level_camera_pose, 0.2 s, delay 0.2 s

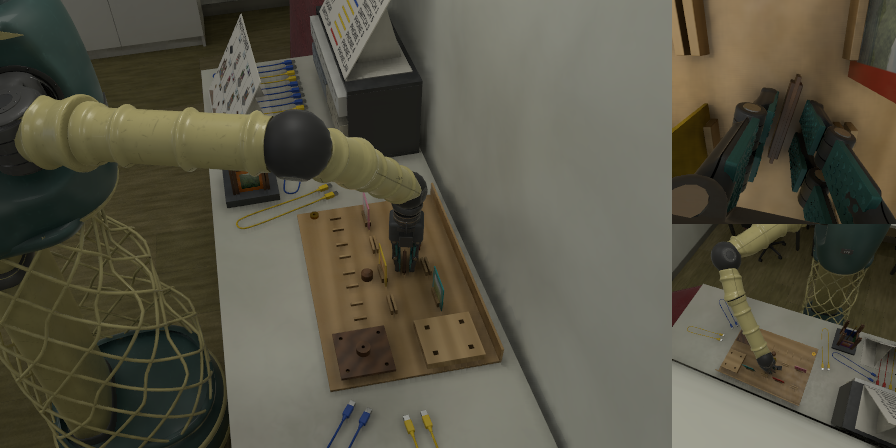R 116 1222 1124, 0 100 0, 100 0 -9, 22. Base. Camera 2068, -3 70 72, 100 5 0
R529806531500600500600500491022 B500500500

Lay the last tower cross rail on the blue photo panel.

R529805531500600500600500491000
